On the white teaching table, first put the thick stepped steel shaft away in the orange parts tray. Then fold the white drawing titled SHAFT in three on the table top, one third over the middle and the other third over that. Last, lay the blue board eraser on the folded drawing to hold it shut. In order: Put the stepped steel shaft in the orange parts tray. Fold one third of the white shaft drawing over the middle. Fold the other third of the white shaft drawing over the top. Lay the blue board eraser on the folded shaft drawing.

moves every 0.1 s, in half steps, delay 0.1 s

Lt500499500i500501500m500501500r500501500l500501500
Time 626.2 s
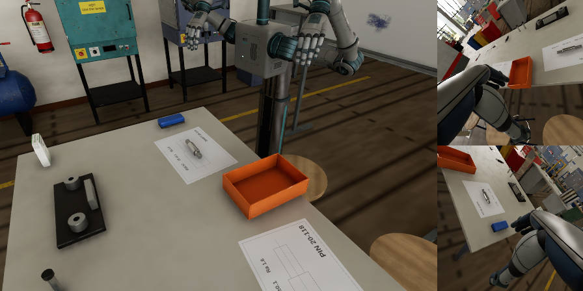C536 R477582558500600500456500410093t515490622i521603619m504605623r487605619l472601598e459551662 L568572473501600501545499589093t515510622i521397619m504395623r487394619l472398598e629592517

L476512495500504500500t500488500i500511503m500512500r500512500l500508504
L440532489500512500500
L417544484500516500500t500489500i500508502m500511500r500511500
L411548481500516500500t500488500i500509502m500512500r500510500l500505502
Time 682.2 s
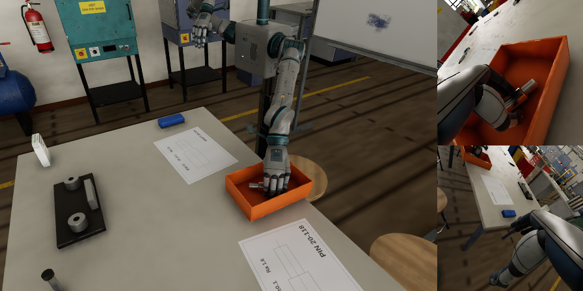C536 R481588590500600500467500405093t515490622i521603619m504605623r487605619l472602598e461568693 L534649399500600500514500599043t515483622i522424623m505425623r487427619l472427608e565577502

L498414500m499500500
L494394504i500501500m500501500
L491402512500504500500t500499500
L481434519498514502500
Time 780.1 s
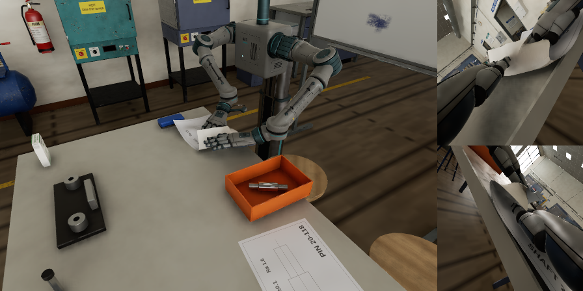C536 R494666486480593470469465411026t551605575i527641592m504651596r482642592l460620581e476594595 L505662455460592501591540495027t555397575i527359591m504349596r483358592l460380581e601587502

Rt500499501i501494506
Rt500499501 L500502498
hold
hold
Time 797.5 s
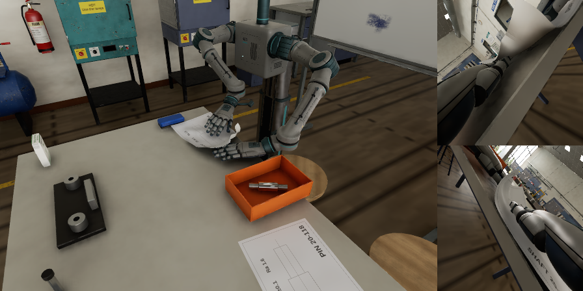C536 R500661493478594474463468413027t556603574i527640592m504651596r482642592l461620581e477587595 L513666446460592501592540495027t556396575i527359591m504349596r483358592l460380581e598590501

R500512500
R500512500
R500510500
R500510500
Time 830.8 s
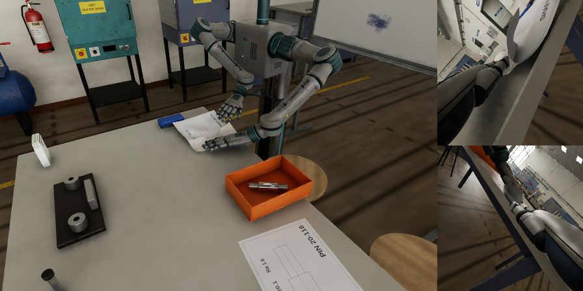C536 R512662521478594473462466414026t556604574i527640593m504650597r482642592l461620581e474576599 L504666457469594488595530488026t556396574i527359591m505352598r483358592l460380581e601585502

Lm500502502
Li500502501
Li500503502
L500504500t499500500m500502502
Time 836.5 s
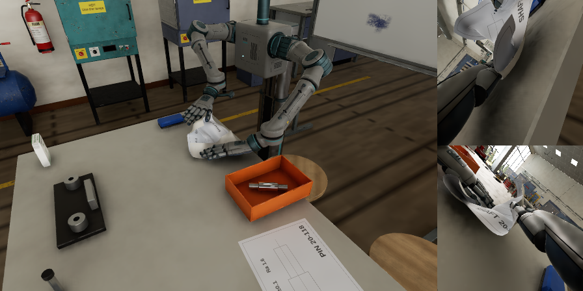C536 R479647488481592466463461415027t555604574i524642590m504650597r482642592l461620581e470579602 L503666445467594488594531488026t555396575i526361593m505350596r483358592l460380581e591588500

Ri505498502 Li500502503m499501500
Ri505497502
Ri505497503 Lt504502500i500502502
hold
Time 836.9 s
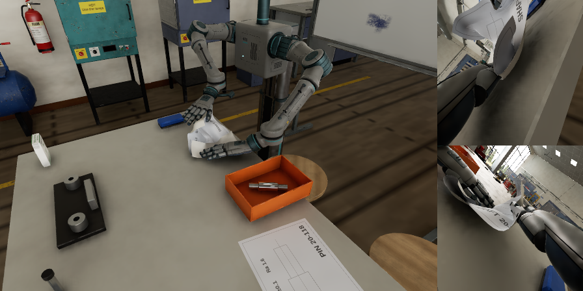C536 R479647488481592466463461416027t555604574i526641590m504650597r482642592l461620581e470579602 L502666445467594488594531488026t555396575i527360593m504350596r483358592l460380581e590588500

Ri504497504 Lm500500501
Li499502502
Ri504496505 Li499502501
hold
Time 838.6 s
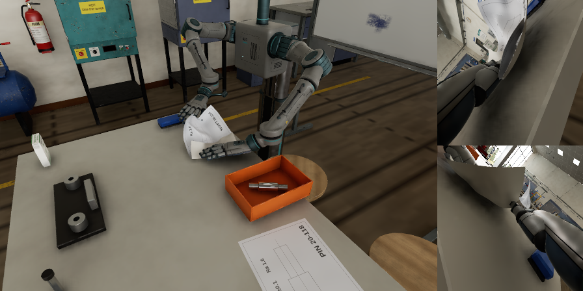C536 R471654502480593468464463414026t556604574i527638595m504650597r482642592l461620581e461578611 L502666445468594488594531489026t556397573i526360592m504351597r483358592l460380581e590588500

R491512516506500502500i500501498 Lt494499503
Lm500499500
Lt494499503
R498502498 Lt496500502
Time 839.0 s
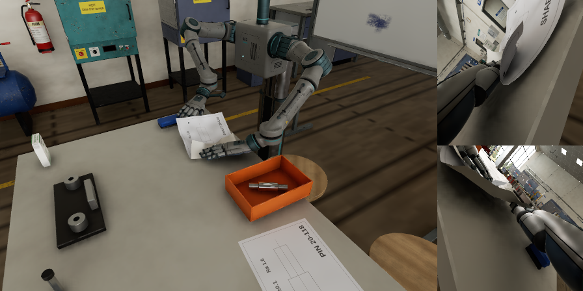C536 R469656506478593471465465413027t555604575i527640593m504650597r482642592l461620581e460578613 L502666445468594488594531488026t554396574i526359592m505351597r483358592l460380581e590587500

R498502498
Li502503503m500499499
hold
Li502503504
R504502498
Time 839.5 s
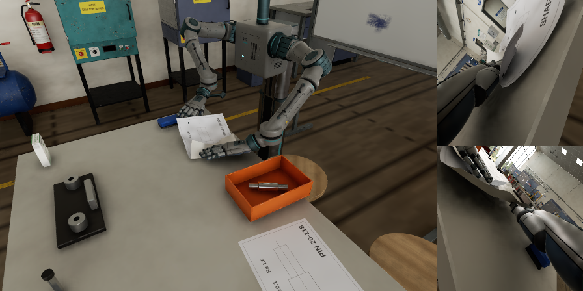C536 R469656506478593471465465413027t555604575i527640592m504650597r482642592l461620581e460578613 L502666445468594488594531488026t553396574i526360592m505350596r483358592l460380581e590587500

R514506501500506498500 L500510498496500502500
R524510503500512498500 L498512496496500504500
R530510504500512500500 Lt497500501i502503503
R526512501498512500500 L500510498498498498500
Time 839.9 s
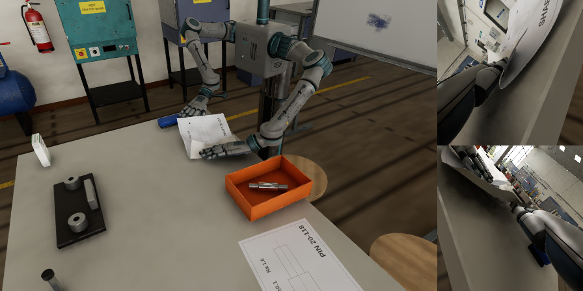C536 R472657507478593472461465415027t555604575i527640592m504650597r482642592l461620581e461578611 L502666445465593487594533488026t552396574i527360593m505349596r483358592l460380581e591589500

R524516499496512498500 L500510498i502502502
R522520499496510498500 Lt499501502i502503503
R518524499494508498500
R514526495492508498500 Li501503503
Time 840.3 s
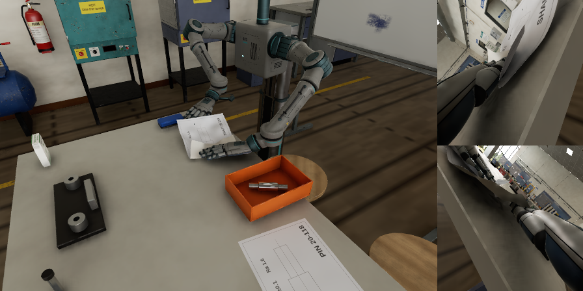C536 R478660507477593472453464419027t555604575i527640592m504650597r482642592l461620581e465579607 L502667445465593487594533488025t552395574i527360592m505349596r483358592l460380581e591589500

R510524491492508498500
R509520488494504500500
hold
R500504498
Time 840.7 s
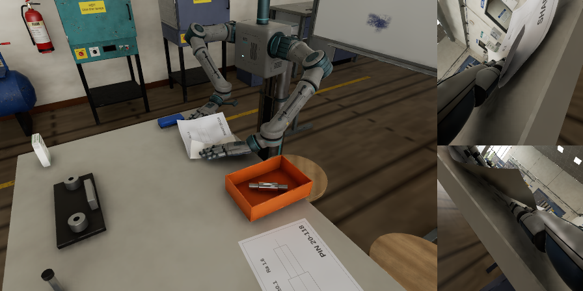C536 R480665506476592468449460424027t555604575i527640592m504650597r482642592l461620581e467583604 L502667445465593487594534488025t552395574i527360592m505349596r483358592l460380581e591589500

hold
Li500502503
R500496496500502500500
R500480492500502498500
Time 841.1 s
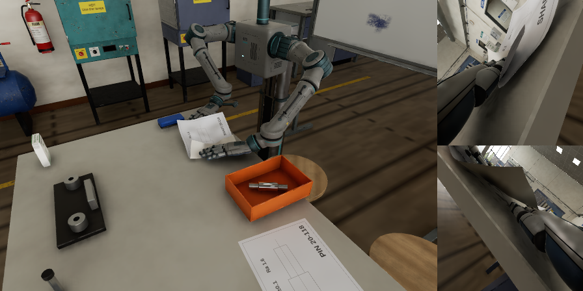C536 R480665506476591467449460424027t555604575i527640592m504650597r482642592l461620581e467583603 L502667445465593487594533488026t552395574i527360592m505349596r483358592l460380581e591589500

R503468488
R505466484 Lt499501503i500503503
R505468478500502500500e506492496
R507468472
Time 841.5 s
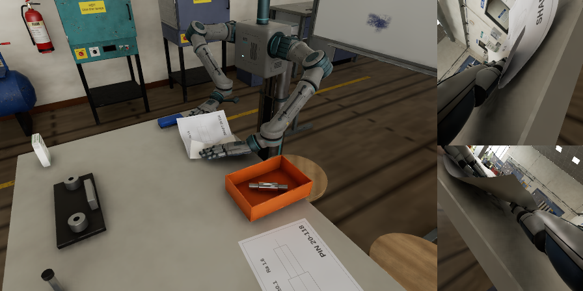C536 R481658503477592467448460425027t555604575i527640592m504650597r482642592l461620581e468580603 L502667445465593487593534488025t551395574i527360592m505349596r483358592l460380581e591589500

R508474470 Lt498501502
R508478466 Li500502503
R508482466
R510486466 Lt497500503
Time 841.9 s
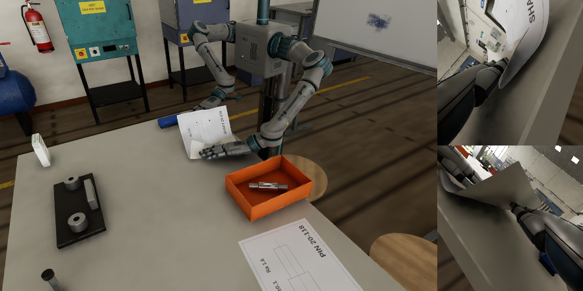C536 R483653497476592468447460425027t555604575i527640592m504650597r482642592l461620581e471580601 L501667445465593487593534488025t551395574i527360592m505349596r483358592l460380581e591589500

R509490470
R503496482
Lt500502502
hold
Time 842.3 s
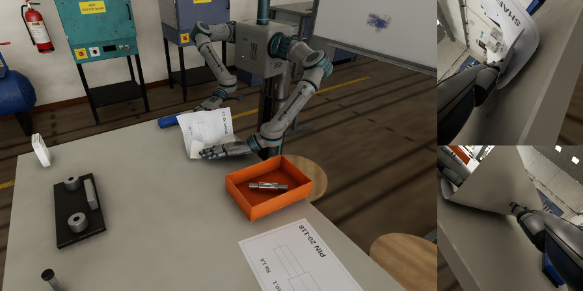C536 R485650492476592468447460425027t555604575i527640592m504650597r482642592l461620581e474580598 L502667445465593487593534488025t550394575i526360592m505349596r483358592l460380581e591589500

hold
hold
Li501503502
hold
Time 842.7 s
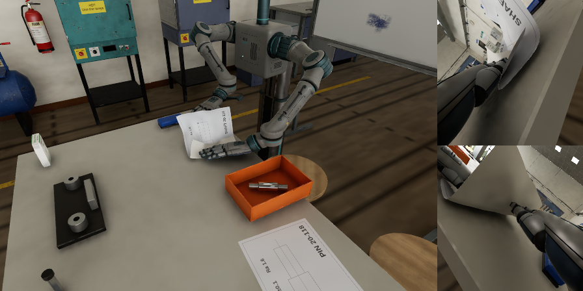C536 R485651492476592468447460425027t555604575i527640592m504650597r482642592l461620581e474580598 L501667445465593487593534488025t550395574i526360593m505349596r483358592l460380581e591589500

R498504498
Li502502503
Li501503504
Lt500501502i501503503
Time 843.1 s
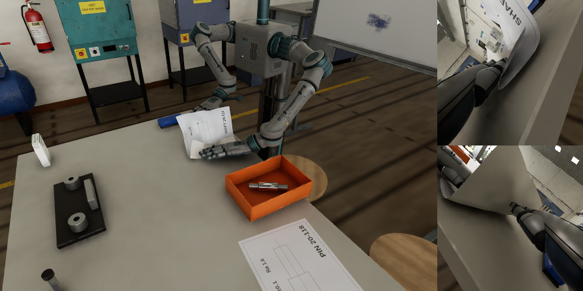C536 R485651492476592468447460425027t555604575i527640592m504650597r482642592l461620581e474580598 L501667445465593487594533489025t550395574i527360592m505349596r483358592l460380581e591589500

Li501502503
hold
hold
hold
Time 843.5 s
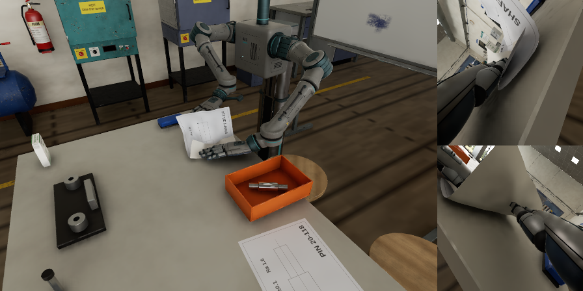C536 R485651492476592467447460425027t555604575i527640592m504650597r482642592l461620581e474580598 L501667445465593487594534489025t550395574i527360593m505349596r483358592l460380581e591589500

Li501501501
hold
hold
R493506518502498500500 Li501501500
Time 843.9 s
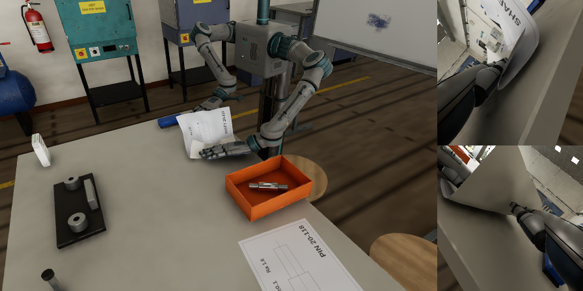C536 R485651492476592467447460425027t555604575i527640592m504650597r482642592l461620581e474580598 L501667445465593487593534489025t550395574i527360592m505349596r483358592l460380581e591589500

R486512537504498500500
R482512545 Li501501500
R482508547504500502500 Lt500501502i501501500
R479504553506500502500e470486533 Li501501500
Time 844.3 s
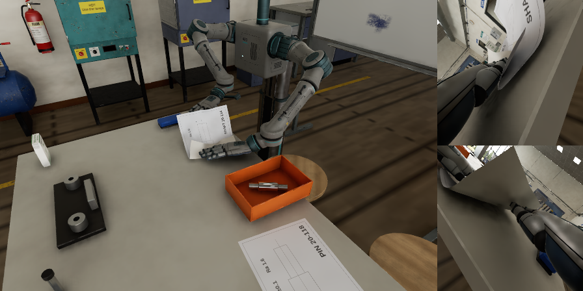C536 R482653500476592469448461424027t555604575i527640592m504650597r482642592l461620581e470578602 L501667445465593487594533489025t550395574i527359592m505349596r483358592l460380581e591589500

R477500557508500502500e468480540
R475498559508500500500 Lt499501502i501503501
R473492557508498502500
R470476545508494502500 Li500504503
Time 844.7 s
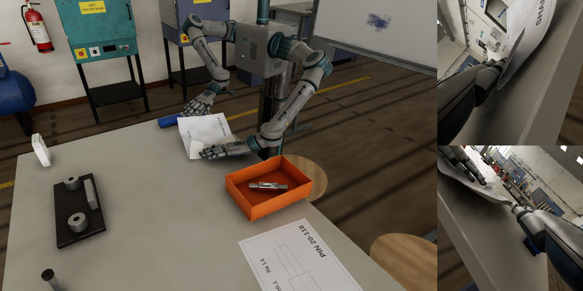C536 R477652513475593473449463422027t555604575i527640592m504650597r482642592l461620581e464574610 L502667445465593487594533488025t550395574i527360591m505349596r483358592l460380581e591589500

R467460526508490502500 Lt501502502
R467448510506488502500 Li500502503
R472446499506486500500
R482464495 Li500502504
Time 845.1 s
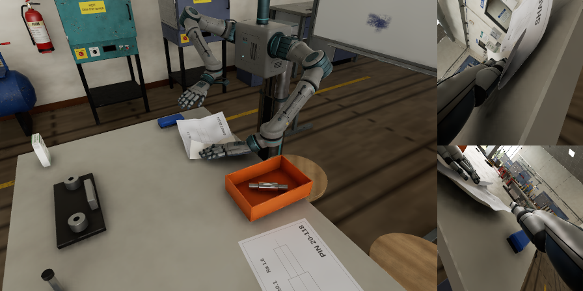C536 R470643519475593475457466417027t555604575i527640592m504650597r482642592l461620581e459566620 L501667445465593487594533488025t550395574i527361591m505349596r483358592l460380581e591589500

Li500503505
Li500504505
Lt501501502i500502504
hold
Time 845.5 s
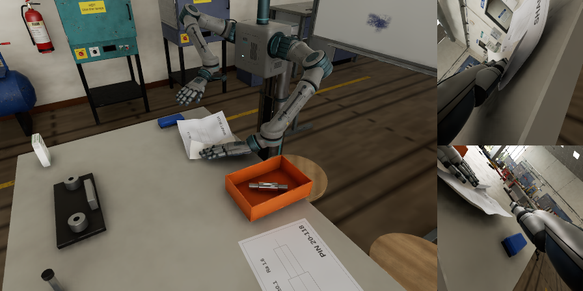C536 R468640518475594476458467415027t555604575i527640592m504650597r482642592l461620581e459564623 L501667445465593487593534488025t550395574i527360592m505349596r483358592l460380581e591589500

hold
hold
hold
R500502456502492502500e505518476
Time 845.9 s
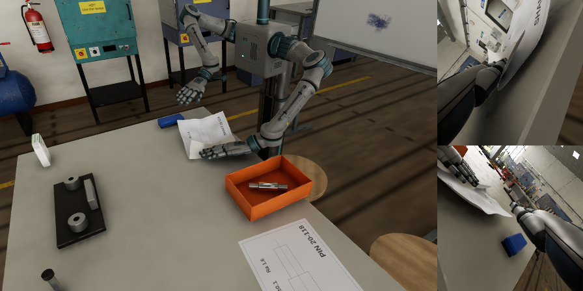C536 R468640518475594476458467415027t555604575i527640592m504650597r482642592l461620581e459564623 L502667445465593487593534488025t549395574i527360592m505349596r483358592l460380581e591589500

R502502414502484502500 Li499503503
R505504396502480502500 Li500502502
R507502396502480502500 Li500502502
R507502398500480502500
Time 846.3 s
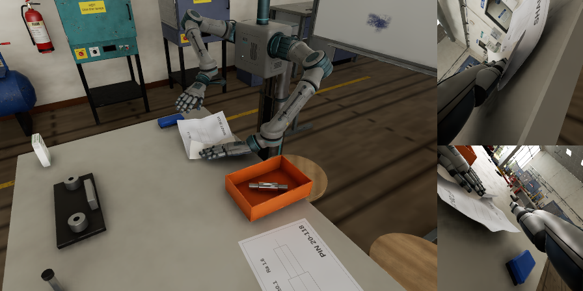C536 R470640501477594475469468410027t555604575i527640592m504650597r482642592l461620581e462569615 L501667445465593487593534488025t549395574i527360592m505349596r483358592l460380581e591589500

R505504400500480502500
R505512400500482502500e547558436 Li500503503
R509520402500484502500e557572435
R508532412498488500500
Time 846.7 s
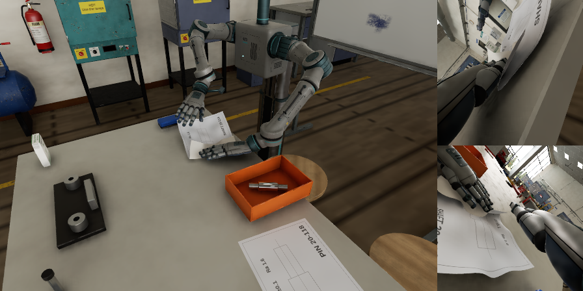C536 R472642480480594473482470406027t555604575i527640592m504650597r482642592l461620581e472578600 L501667445465593487594533488025t549395574i527360592m505349596r483358592l460380581e591589500

R508538428498490500500
R502544456
R497548484
R490544499
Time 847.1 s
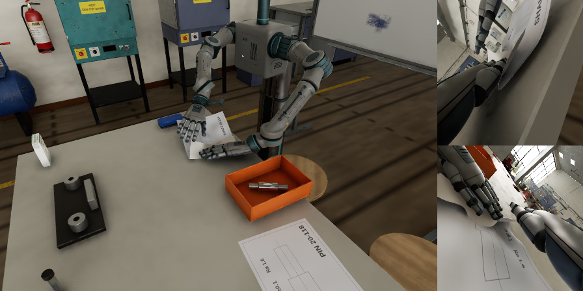C536 R473650467482594472488470406027t555604575i527640592m504650597r482642592l461620581e486595589 L501667445465593487594533488025t550395574i527360592m505349596r483358592l460380581e591589500

R486538507
R485534511
R487532511
R490530509
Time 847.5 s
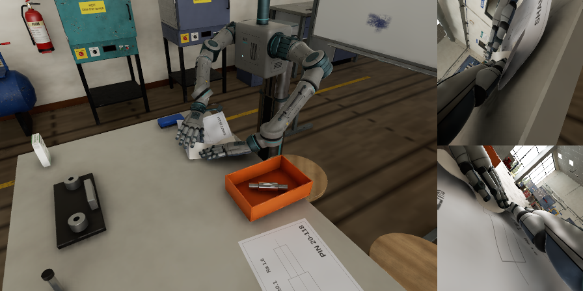C536 R471658469481594471488469406026t555604575i527640592m504650597r482642592l461620581e486599590 L501667445465593487594533488025t550395574i527360592m505349596r483358592l460380581e591589500

R490530507t501500500
R494524504 Li501502503
hold
hold
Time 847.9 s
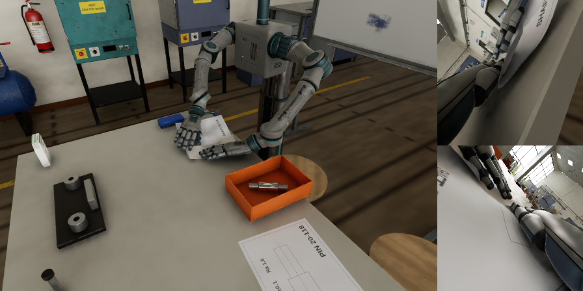C536 R468662471482594471487468406025t552605574i527640592m504650597r482642592l461620581e484601591 L502667445465593487594534489025t549395574i526360592m505349596r483358592l460380581e591589500

Rt503499500 Li502502503
Rt503499500
R498502498
R498506498t499500500 Li501502502
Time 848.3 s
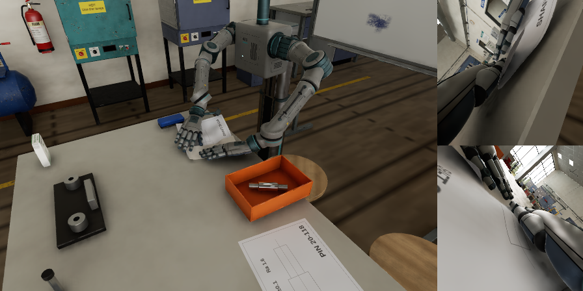C536 R469662471481594471487469406027t557604574i527640592m504650597r482642592l461620581e484601591 L502667445465593487594534489025t549395574i526360592m505349596r483358592l460380581e591589500

R500508498 Lt501501501i501502503
R500508500
R498510500t499500501
R498510498 Li502502502
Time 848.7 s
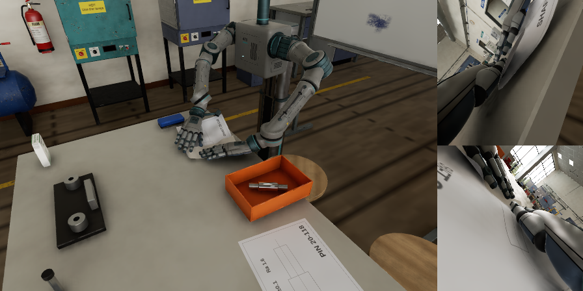C536 R469664471481594471487469406027t556604574i527641592m504650597r482642592l461620581e485602591 L502667445465593487593534489025t549395574i526360592m505349596r483358592l460380581e591589500

R498510498
R498510500
R498502498 L498502498500500500500i502502502
Li502502501
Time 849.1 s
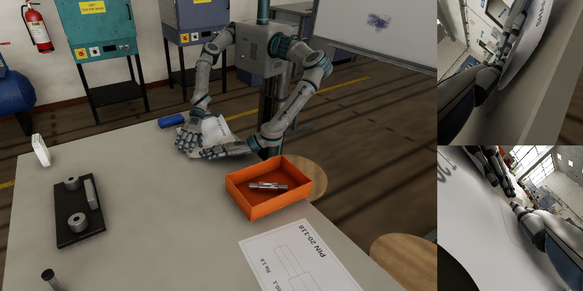C536 R469665471481594470488468406026t555604574i527641591m504650597r482642592l461620581e485603591 L502667445465593487593534489025t549395574i527360592m505349596r483358592l460380581e591589500

R500502500i500499501
Ri500498500
Ri500499500
Ri500498501 Li500502502
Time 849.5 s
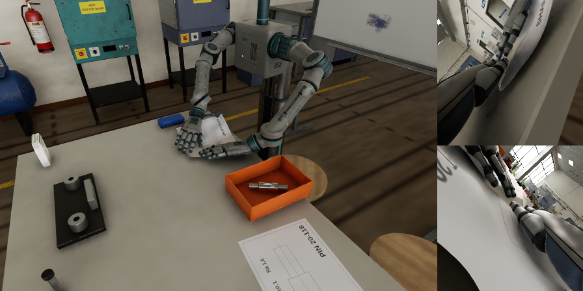C536 R469664471481594471487468406026t555604574i527641591m504650597r482642592l461620581e485603591 L501667445465593487593534489025t550395575i528361592m505349596r483358592l460380581e591589500

Ri500497503 Lt501500500i499501501
R498504500
R498508500i500497504 L500502498
Ri500497504 L502490496i499501502
R500508500i500496505 L502476494i499501502
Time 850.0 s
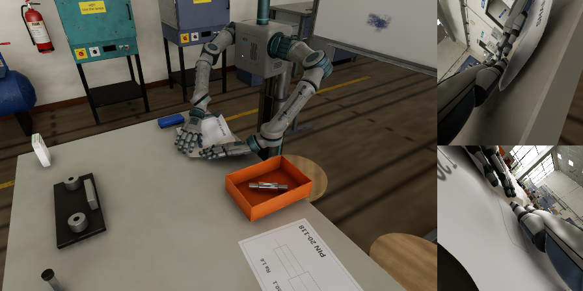C536 R469665471481594471488468406026t555604574i527640591m504650597r482642592l461620581e485603591 L501666444465593487593534489025t550395574i528361592m505349596r483358592l460380581e591589500

Ri500497504 L504470496t502500500i499499500
Rt500499501 L510470503500502500500t503500500
L515480515502506500500t504501500i500499499
Ri500498503 L521492527502508498500t503501500
